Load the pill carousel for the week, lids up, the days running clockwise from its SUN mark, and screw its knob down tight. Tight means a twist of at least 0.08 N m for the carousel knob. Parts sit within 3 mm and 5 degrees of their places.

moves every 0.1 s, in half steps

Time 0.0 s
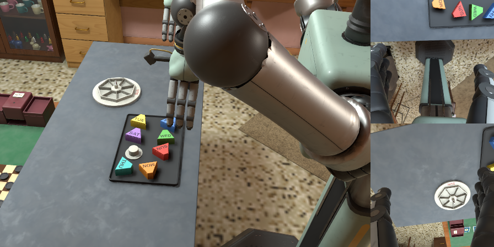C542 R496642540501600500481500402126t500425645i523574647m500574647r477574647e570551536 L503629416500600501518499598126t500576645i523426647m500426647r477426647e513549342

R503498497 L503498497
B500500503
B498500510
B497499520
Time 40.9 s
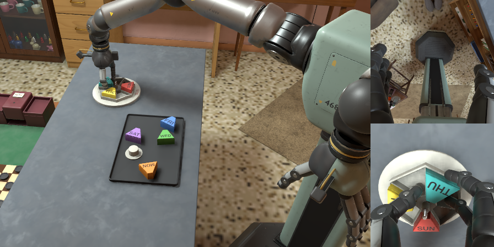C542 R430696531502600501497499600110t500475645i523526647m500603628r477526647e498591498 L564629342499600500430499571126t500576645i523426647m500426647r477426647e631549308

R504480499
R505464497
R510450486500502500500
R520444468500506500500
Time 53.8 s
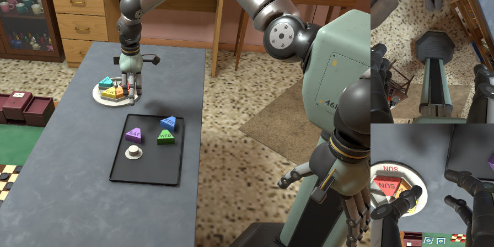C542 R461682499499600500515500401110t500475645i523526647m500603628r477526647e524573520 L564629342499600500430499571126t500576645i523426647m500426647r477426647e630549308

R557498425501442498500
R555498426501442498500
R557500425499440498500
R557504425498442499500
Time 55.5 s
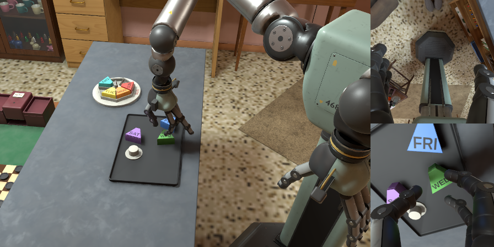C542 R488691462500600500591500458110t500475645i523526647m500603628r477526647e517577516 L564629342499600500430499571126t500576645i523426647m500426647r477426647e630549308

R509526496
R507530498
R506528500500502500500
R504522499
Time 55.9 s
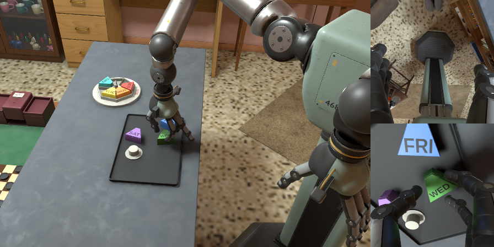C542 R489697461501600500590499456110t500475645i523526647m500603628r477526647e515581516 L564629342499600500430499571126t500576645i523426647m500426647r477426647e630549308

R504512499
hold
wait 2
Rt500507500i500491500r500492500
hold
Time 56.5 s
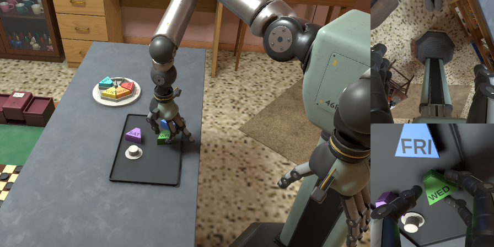C542 R489698461501600500590500456109t500476645i523525647m500603628r477525647e514582516 L564629342499600500430499571126t500576645i523426647m500426647r477426647e630549308

Ri500493500
hold
Rt500502500r500497500
Rt500503500i500497500r500496499
Rt500504499r500495498
Rt500505499i500496500r500494498
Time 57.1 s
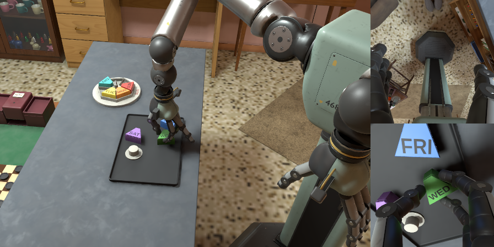C542 R489698461501600500590500456104t500481645i523518647m500603628r477518647e514582516 L564629342499600500430499571126t500576645i523426647m500426647r477426647e630549308

Rt500506498i500496499r500494498
hold
hold
R502484501
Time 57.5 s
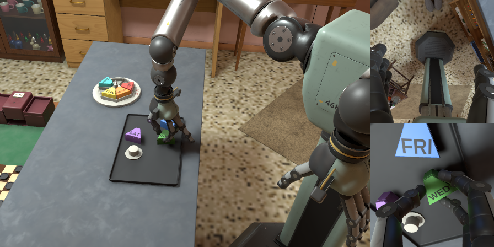C542 R489698461501600500590499456104t500482645i523518647m500603628r477517646e514582516 L564629342499600500430499571126t500576645i523426647m500426647r477426647e630549308

R502466501
R501448504499502502500
R495436509500506500500
R475436528500516500500
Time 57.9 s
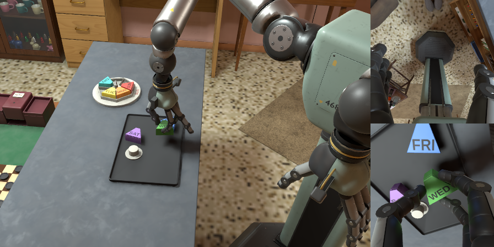C542 R487686463500600500588500452103t500482645i523518647m500603628r477517646e518575517 L564629342499600500430499571126t500576645i523426647m500426647r477426647e630549308

R456446550500528500500
R447460560500534500500
R444474563500536500500
R445488561500536500500
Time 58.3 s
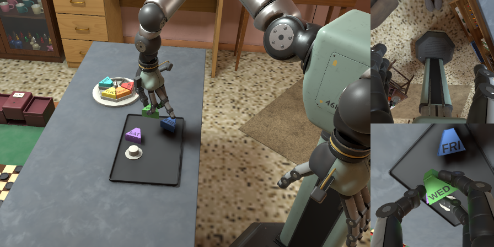C542 R475679476500600500573500432103t500482645i523518647m500603628r477517646e524569518 L564629342499600500430499571126t500576645i523426647m500426647r477426647e630549308

R447494560500536500500
R447496560500536500500
R445498561500536500500
R447498560501534502500
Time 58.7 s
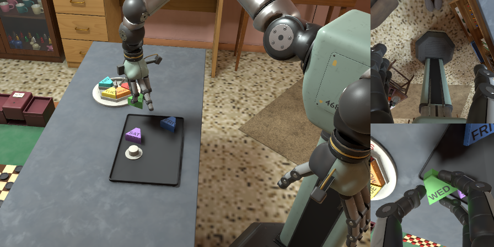C542 R463679489501600499552499415103t500482645i523518647m500603628r477517646e523571518 L564629342499600500430499571126t500576645i523426647m500426647r477426647e630549308

R447498562501536502500
R447498562500536500500
R447498562500536500500
R445498559502536501500
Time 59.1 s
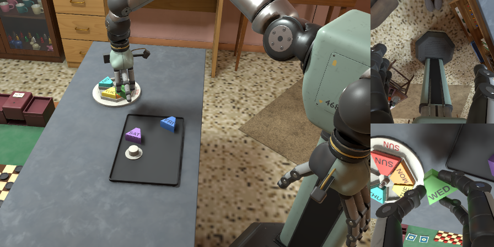C542 R451679503501600500527499404103t500482645i523518647m500603628r477517646e518575517 L564629342499600500430499571126t500576645i523426647m500426647r477426647e630549308

R445500559502534501500
R445504559499534502500
R448504558499534502500
R462504545502528501500
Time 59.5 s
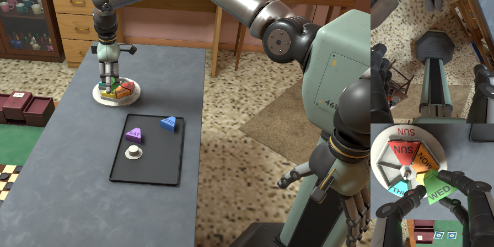C542 R438680515500600499502499400103t500482645i523518647m500603628r477517646e511584513 L564629342499600500430499571126t500576645i523426647m500426647r477426647e631549308

R474504532502520501500
R480504525501514502500e474536482
R484504525502514501500e477524479
R484506527500516500500e472508467
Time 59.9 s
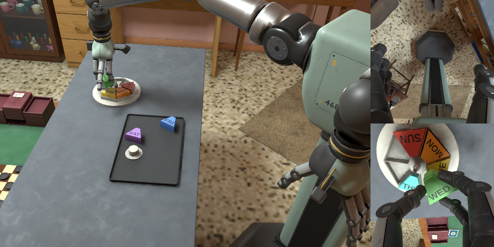C542 R433682521501600500490500401103t500482645i523518647m500603628r477517646e505590509 L564629342499600500430499571126t500576645i523426647m500426647r477426647e631549308

R480508525499514502500e471502462
R482512520499512502500e473504463
R488514513502508501500
R498514506502504501500
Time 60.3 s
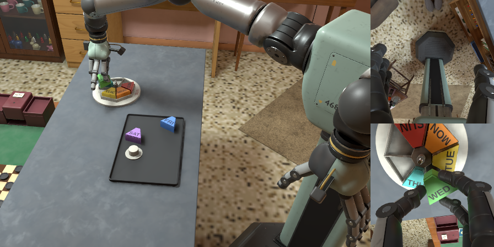C542 R429685525501600500482500402103t500482645i523518647m500603628r477517646e500591502 L564629342499600500430499571126t500576645i523426647m500426647r477426647e631549308

hold
hold
hold
hold
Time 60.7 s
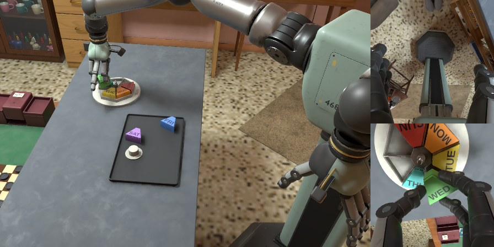C542 R429686525500600500482500402103t500482645i523518647m500603628r477517646e500591502 L564629342499600500430499571126t500576645i523426647m500426647r477426647e631549308

R504498501
hold
R504500501
R504504501498500501500
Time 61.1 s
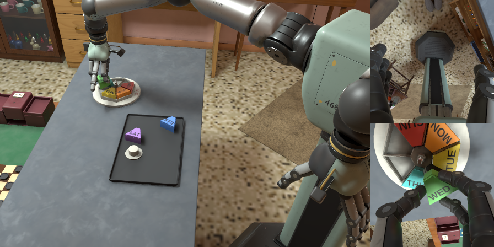C542 R429686525500600500482500402103t500482645i523518647m500603628r477517646e500592502 L564629342499600500430499571126t500576645i523426647m500426647r477426647e631549308

R503506503496498501500
R503508503
R504508499
R504508499
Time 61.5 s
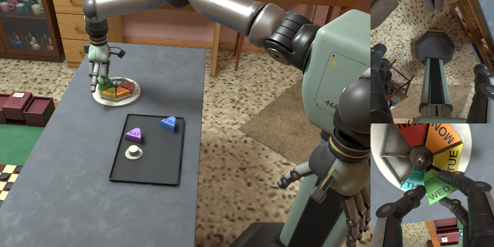C542 R429689525500600498482498402103t500482645i523518647m500603628r477517646e499593501 L564629342499600500430499571126t500576645i523426647m500426647r477426647e631549308

R504508499
R506508500
R506508500
R504508499
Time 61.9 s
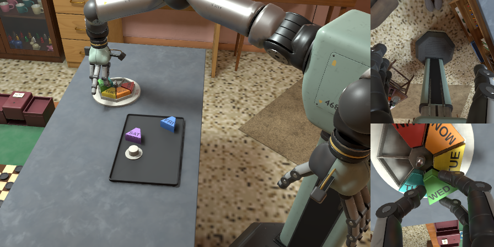C542 R429691526500600498482498402103t500482645i523518647m500603628r477517646e499594501 L564629342499600500430499571126t500576645i523426647m500426647r477426647e631549308

R504508499
R504508499
hold
hold
Rt500500499i500501499r500501500
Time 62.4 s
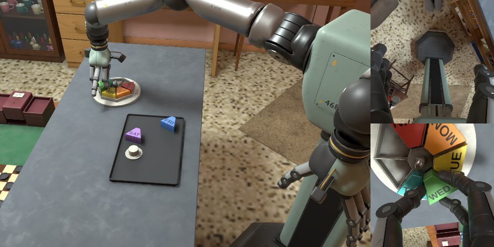C542 R429693526500600498482498402103t500482645i523518647m500603628r477517646e499595501 L564629342499600500430499571126t500576645i523426647m500426647r477426647e631549308

hold
Ri500501498
Ri500499499
Rt500502500r500499500
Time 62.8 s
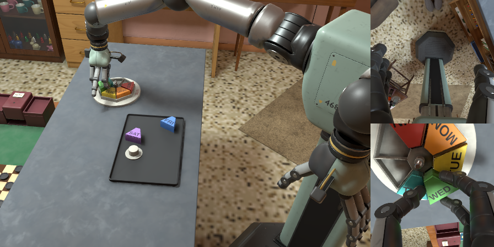C542 R429693525500600498482498402104t500481644i523519646m500603628r477519647e499595501 L564629342499600500430499571126t500576645i523426647m500426647r477426647e631549308

Ri500497501r500498500
Rt500494500i500508500r500509500
Rt500489500i500507499r500508500
Rt500487499i500506498r500507499
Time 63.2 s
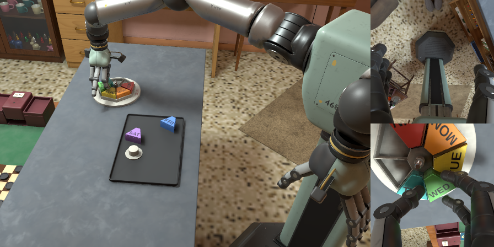C542 R429693525500600498482498402108t500478645i523523646m500603628r477524647e499595501 L564629342499600500430499571126t500576645i523426647m500426647r477426647e631549308

Rt500495500i500505500r500504500
Rt500501500i500502501r500501500
hold
Rt500503500r500499500
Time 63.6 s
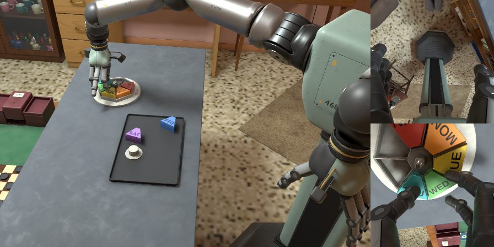C542 R429693526500600498482498402112t500474645i523527646m500603628r477527647e499595501 L564629342499600500430499571126t500576645i523426647m500426647r477426647e631549308

hold
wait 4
R507496498
hold
R506496500
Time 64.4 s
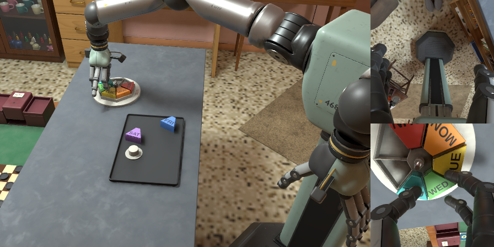C542 R429693525500600498482498402111t500475645i523527646m500603628r477526647e499595501 L564629342499600500430499571126t500576645i523426647m500426647r477426647e631549308

hold
hold
R504482499
R506468500
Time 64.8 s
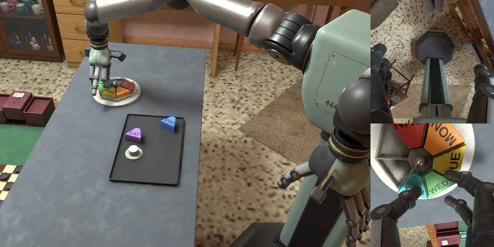C542 R429691525500600498483498402111t500475645i523527646m500603628r477526647e499595502 L564629342499600500430499571126t500576645i523426647m500426647r477426647e631549308

R514462494500498500500
R524466488500494500500
R527468487500494500500
R529474488500494500500
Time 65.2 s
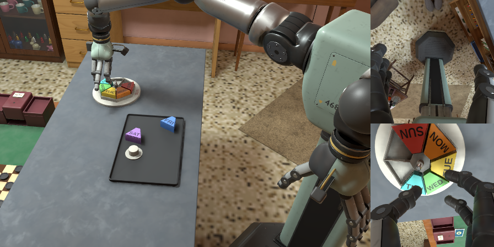C542 R432684523500600498486498401111t500475645i523527646m500603628r477526647e503592506 L564629342499600500430499571126t500576645i523426647m500426647r477426647e631549308

R527486485500494500500
R526492483500494500500
R526492483502494501500
R525492484502494501500
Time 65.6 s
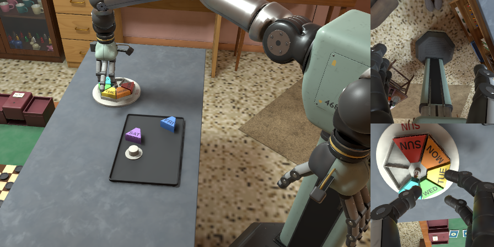C542 R437683520500600499491499400111t500475645i523527646m500603628r477526647e508591512 L564629342499600500430499571126t500576645i523426647m500426647r477426647e631549308

R525492486500494500500
R525492486500494500500
R525494486500494500500
R533494478500492500500
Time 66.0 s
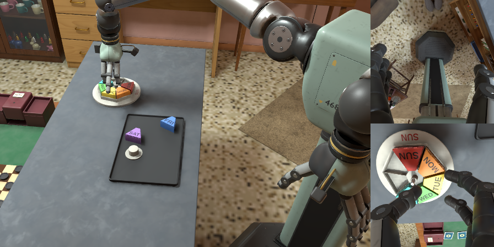C542 R442682517500600499496499400111t500475645i523527646m500603628r477526647e512586515 L564629342499600500430499571126t500576645i523426647m500426647r477426647e631549308

R557494460500484500500
R581494444500478500500
R593494439500476500500
R591496439500476500500
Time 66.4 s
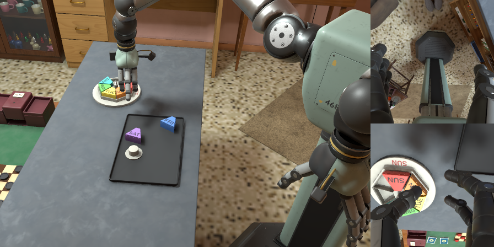C542 R458681505500600500512500401111t500475645i523527646m500603628r477526647e523577521 L564629342499600500430499571126t500576645i523426647m500426647r477426647e631549308

R589500438500474500500
R586502440500474500500
R586504442501476498500
R586508442499476498500
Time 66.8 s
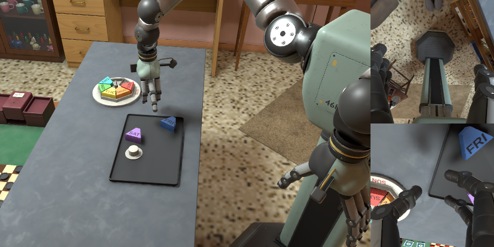C542 R477682491500600501530501405111t500475645i523527646m500603628r477526647e531571523 L564629342500600500430499571126t500576645i523426647m500426647r477426647e630549308

R583512443498476499500
R572516452500480500500
R559520463500484500500
R541520472498488499500
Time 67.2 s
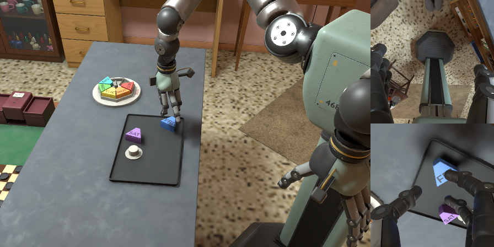C542 R491686482500600500543500410111t500475645i523527646m500603628r477526647e533569524 L564629342499600500430499571126t500576645i523426647m500426647r477426647e630549308

R523518484
R512514493
R505504497500498500500
hold
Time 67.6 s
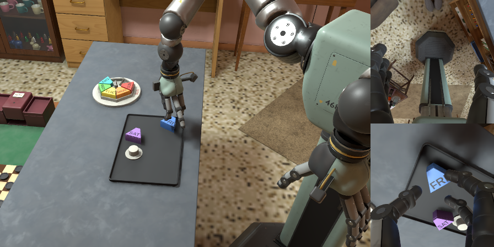C542 R493689480500600500546500411111t500475645i523527646m500603628r477526647e532570524 L564629342499600500430499571126t500576645i523426647m500426647r477426647e630549308

R502498501500500500500
R502498501
R504502499
R504510499500504500500
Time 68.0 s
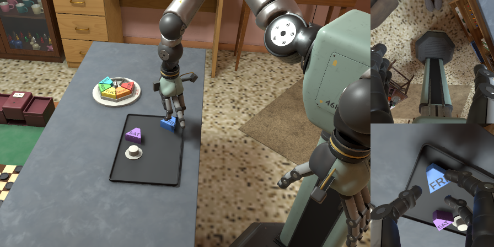C542 R493690480500600500545500411111t500475645i523527646m500603628r477526647e532571524 L564629342499600500430499571126t500576645i523426647m500426647r477426647e630549308

R504520499500506500500
R504528499
R506530500500502500500
R504526499
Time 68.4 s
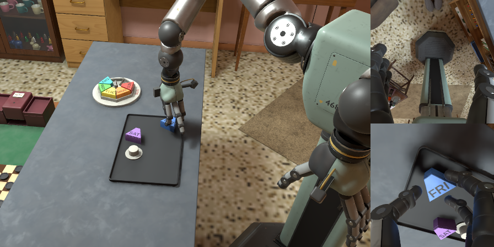C542 R494696480501600500542500409111t500475645i523527646m500603628r477526647e529574524 L564629342499600500430499571126t500576645i523426647m500426647r477426647e630549308

R502518499
R502508499
R504500501
hold
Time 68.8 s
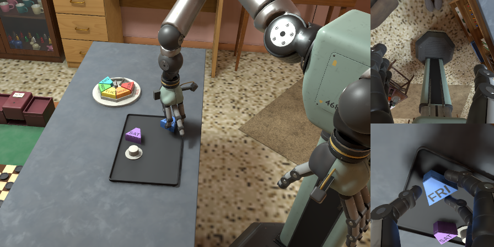C542 R494698480501600500542500409111t500475645i523527646m500603628r477526647e527575523 L564629342499600500430499571126t500576645i523426647m500426647r477426647e630549308

hold
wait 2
R500500500
hold
R500498500
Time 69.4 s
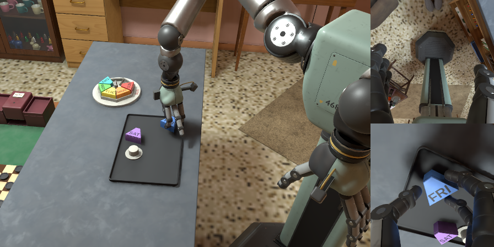C542 R493698480501600500542500409111t500475645i523527646m500603628r477526647e527575523 L564629342499600500430499571126t500576645i523426647m500426647r477426647e630549308

hold
hold
Rt500504501i500495501r500495500
Rt500507501i500492501r500491500
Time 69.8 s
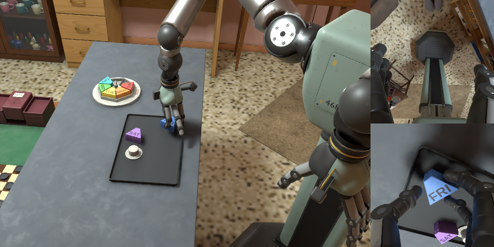C542 R493698480500600500542500409109t500476645i523525647m500603628r477524647e527575523 L564629342499600500430499571126t500576645i523426647m500426647r477426647e630549308

Rt500507500i500492500r500492500
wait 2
Rt500503500i500498500
Rt500504499i500497500r500498500
Rt500505499i500496500r500497500
Rt500506498i500495499r500496499
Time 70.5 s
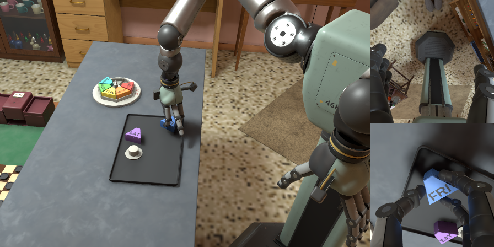C542 R493698480501600500542500409104t500482645i523518647m500603628r477518647e527575523 L564629342499600500430499571126t500576645i523426647m500426647r477426647e630549308

Rt500506498i500495498r500495498
Ri500495498
hold
R504496501
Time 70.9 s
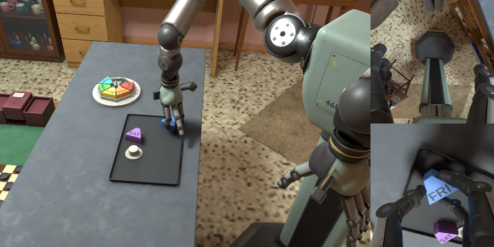C542 R493698480501600500542500409103t500482645i523518647m500603628r477517646e527575523 L564629342499600500430499571126t500576645i523426647m500426647r477426647e630549308

R504484501
R502466501499502502500
R499446504499506502500e529480508
R493434510500514500500
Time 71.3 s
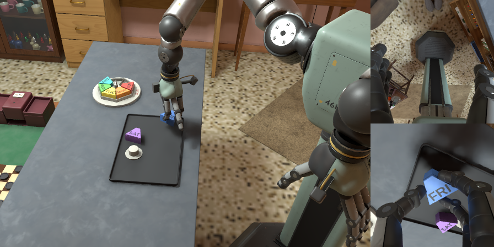C542 R493690481500600500539500408103t500482645i523518647m500603628r477517646e531572524 L564629342499600500430499571126t500576645i523426647m500426647r477426647e630549308

R480438525500532500500
R465450542500550500500
R456464550500558500500
R454476551501560498500
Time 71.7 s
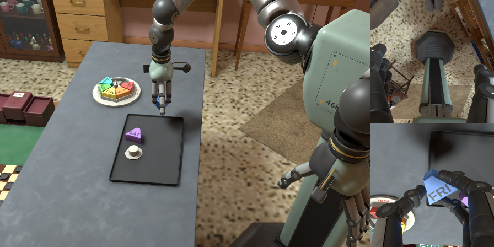C542 R484680490500600500503500400103t500482645i523518647m500603628r477517646e537568525 L564629342499600500430499571126t500576645i523426647m500426647r477426647e630549308

R456486550500558500500
R456492550500560500500
R456494550500560500500
R459496548500560500500
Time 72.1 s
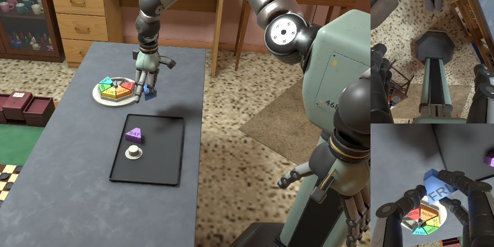C542 R474679500501600500459500409103t500482645i523518647m500603628r477517646e535570525 L564629342499600500430499571126t500576645i523426647m500426647r477426647e630549308

R458498550499560502500
R456498550499558502500
R456498550500558500500
R457498548500558500500
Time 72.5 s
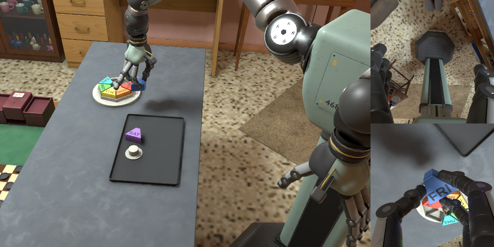C542 R464679511501600499424500435103t500482645i523518647m500603628r477517646e531574525 L564629342499600500430499571126t500576645i523426647m500426647r477426647e630549308

R457498548501560502500
R456498550502560501500
R458500550500558500500
R458502550500560500500
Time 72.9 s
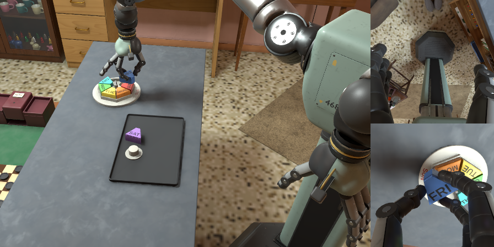C542 R454679522501600499403500476103t500482645i523518647m500603628r477517646e525580523 L564629342499600500430499571126t500576645i523426647m500426647r477426647e630549308

R459504548500560500500
R457506546501558502500e457532477
R457508546501556502500e452534471
R462508545502552501500e451538467
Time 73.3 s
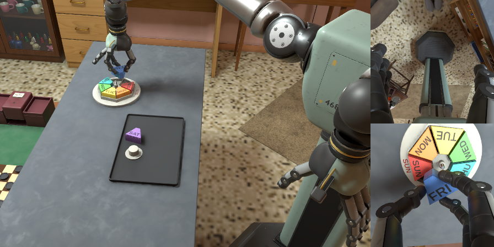C542 R444681532500600500402500518103t500482645i523518647m500603628r477517646e516587519 L564629342499600500430499571126t500576645i523426647m500426647r477426647e631549308

R468510537500544500500e454540466
R477514529500534500500e458544467
R489516516502520501500e473530478
R500516508502508501500e488516490
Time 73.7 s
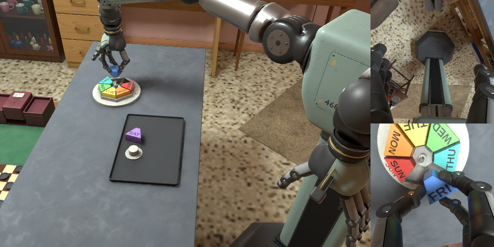C542 R439685538501600500408501539103t500482645i523518647m500603628r477517646e508595513 L563629342499600500430499571126t500576645i523426647m500426647r477426647e631549308

hold
R504500499499500502500
hold
hold
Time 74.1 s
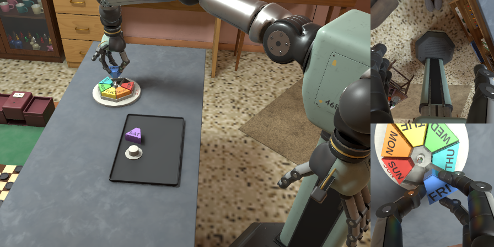C542 R439685538500600500408500540103t500482645i523518647m500603628r477517646e507595512 L564629342499600500430499571126t500576645i523426647m500426647r477426647e631549308

hold
hold
R506500500
R506504500
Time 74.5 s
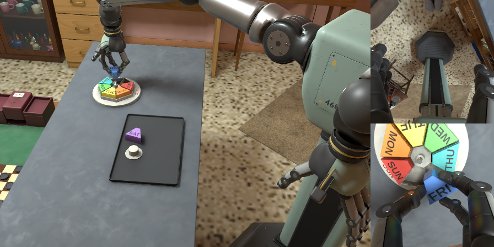C542 R439686538500600500408500539103t500482645i523518647m500603628r477517646e507595512 L564629342499600500430499571126t500576645i523426647m500426647r477426647e631549308

R507508498
R507508498502498499500
R507508498e496498493
R506508500e497500497
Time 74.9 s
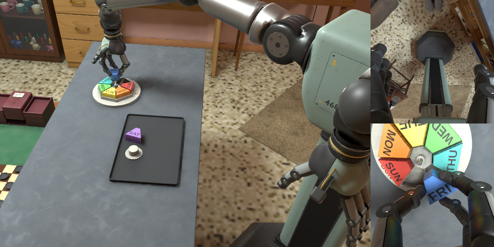C542 R439688538501600501408501539103t500482645i523518647m500603628r477517646e507596512 L564629342499600500430499571126t500576645i523426647m500426647r477426647e631549308

R504508499e498502499
R506510500e497506495
R506508500e497508495
R504508499e498508499
